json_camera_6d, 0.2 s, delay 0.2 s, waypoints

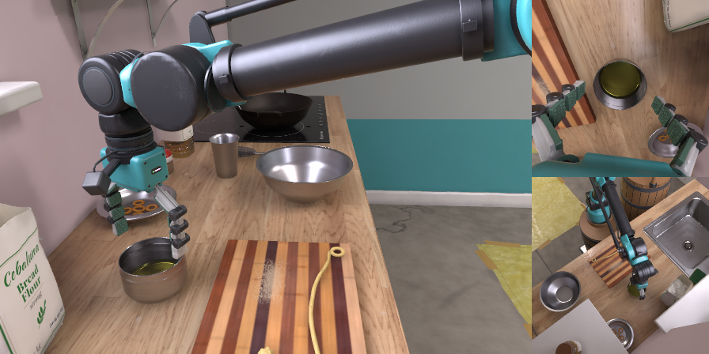R -184 105 623, 3 90 43, -86 -20 47, 116. Camera 439, -3 -90 -43
{"arm": {"position": [-0.184, 0.105, 0.623], "rotation": [-0.509, 0.382, -0.771, -0.860, -0.198, 0.470], "gripper": 0.116}}

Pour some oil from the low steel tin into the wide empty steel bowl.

{"arm": {"position": [-0.184, 0.138, 0.637], "rotation": [-0.509, 0.382, -0.771, -0.860, -0.198, 0.470], "gripper": 0.116}}
